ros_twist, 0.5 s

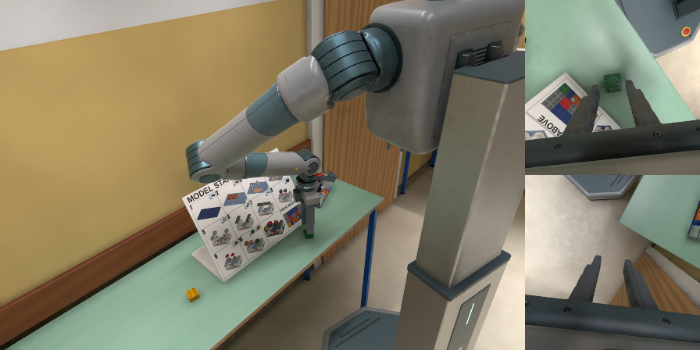R 366 -303 206, 0 0 -100, 83 56 0, 39. L 334 144 47, 0 0 -100, -96 29 0, 46. Base. Camera -449 701 853, 76 -39 -52, -49 -87 -8

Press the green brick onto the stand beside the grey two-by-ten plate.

right_twist: {linear: {x: 0.000, y: 0.000, z: 0.000}, angular: {x: 0.00, y: 0.00, z: 0.00}}
right_gripper: {position: 0.039}
left_twist: {linear: {x: -0.005, y: -0.006, z: -0.047}, angular: {x: 0.00, y: 0.00, z: 0.00}}
left_gripper: {position: 0.046}
cmd_vel: {linear: {x: 0.000, y: 0.000}, angular: {z: 0.000}}
